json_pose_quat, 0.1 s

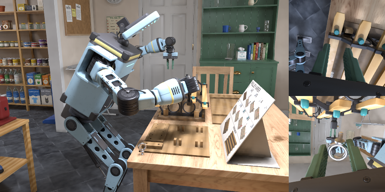R 500 -113 965, -24 94 -24, -90 -30 -31, 34. L 351 555 986, 0 0 -100, 100 -1 0, 26. Base. Camera 595 -1508 1250, -21 95 -23, 98 21 -2
{"right": {"position": [0.500, -0.113, 0.965], "rotation": [0.452, -0.690, 0.379, 0.419], "gripper": 0.034}, "left": {"position": [0.351, 0.555, 0.986], "rotation": [0.001, 0.709, 0.705, 0.001], "gripper": 0.026}, "base": [0.000, 0.000, 0.000]}

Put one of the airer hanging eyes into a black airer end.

{"right": {"position": [0.497, -0.063, 0.986], "rotation": [0.455, -0.677, 0.282, 0.505], "gripper": 0.000}, "left": {"rotation": [0.002, 0.709, 0.705, 0.000]}, "base": [0.000, 0.000, -0.001]}
